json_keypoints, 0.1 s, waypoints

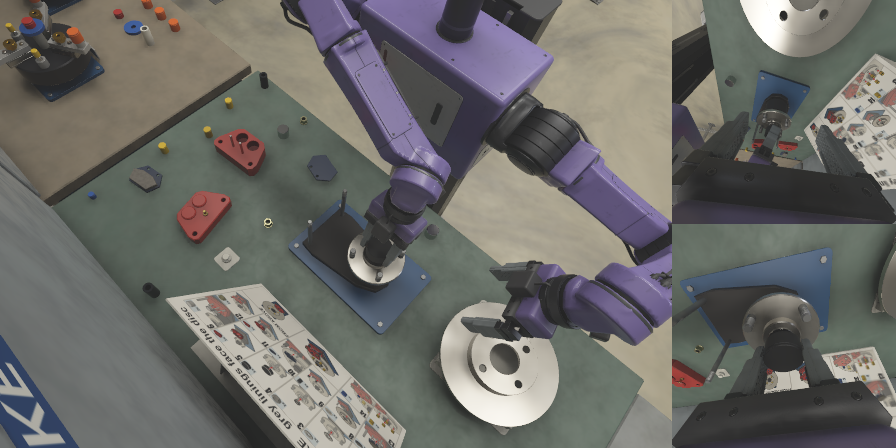R 380 158 155, 26 1 -97, -3 100 0, 48. L 355 355 254, 9 -46 -88, 98 18 0, 94. Base. Camera 676 293 888, -34 -28 -90, -71 70 5
{"right": {"points": [348.3, 157.2, 271.0, 380.5, 124.1, 155.1, 378.7, 191.9, 155.1]}, "left": {"points": [345.0, 410.3, 359.6, 411.3, 364.8, 253.8, 299.1, 344.8, 253.5]}, "base": [0.0, 0.0, 0.000]}

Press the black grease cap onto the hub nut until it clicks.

{"right": {"points": [349.2, 156.8, 261.8, 381.5, 127.9, 146.1, 379.8, 186.5, 145.8]}, "left": {"points": [345.3, 409.8, 358.8, 411.6, 364.4, 253.0, 299.4, 344.3, 252.7]}, "base": [0.0, 0.0, -0.001]}
